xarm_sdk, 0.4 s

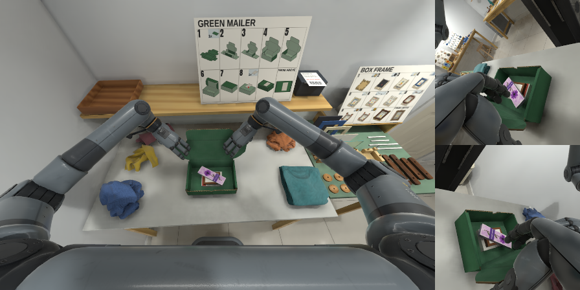R 513 -95 173, 16 13 -98, -63 78 0, 79, tips 17 0 124, 28 95 125, 6 96 125, -17 95 121. L 501 190 174, 17 -12 -98, 56 83 0, 83, tips 17 3 123, 28 -97 125, 6 -97 125, -17 -97 121. Base. Head 0 53. Camera 126 0 714, 60 0 -80, 0 -100 0
right.set_servo_cartesian([512.5, -94.7, 172.5, 179.8, 11.6, -141.1])
right.set_gripper_position(698)
right.move_thumb(17.0, -0.1, 123.9)
right.move_index(27.9, 94.6, 125.2)
right.move_middle(5.6, 95.8, 124.6)
right.move_ring(-16.9, 94.9, 120.8)
left.set_servo_cartesian([501.0, 189.6, 174.0, -179.8, 12.0, 146.1])
left.set_gripper_position(739)
left.move_thumb(16.5, 3.3, 123.3)
left.move_index(28.1, -96.6, 125.1)
left.move_middle(5.6, -96.7, 124.5)
left.move_ring(-17.1, -96.7, 121.1)
base.move(0.0, 0.0, 0.0)
head.move(0.0, 53.0)

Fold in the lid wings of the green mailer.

right.set_servo_cartesian([502.2, -80.1, 175.8, 179.9, 12.0, -152.8])
right.set_gripper_position(366)
right.move_thumb(17.6, 27.8, 122.9)
right.move_index(26.8, 79.6, 126.2)
right.move_middle(5.6, 87.4, 124.5)
right.move_ring(-16.9, 89.9, 120.8)
left.set_servo_cartesian([500.3, 141.5, 175.3, -180.2, 12.1, 150.8])
left.set_gripper_position(626)
left.move_thumb(16.6, -7.8, 124.0)
left.move_index(28.1, -92.6, 125.1)
left.move_middle(5.6, -93.6, 124.5)
left.move_ring(-16.9, -90.7, 121.0)
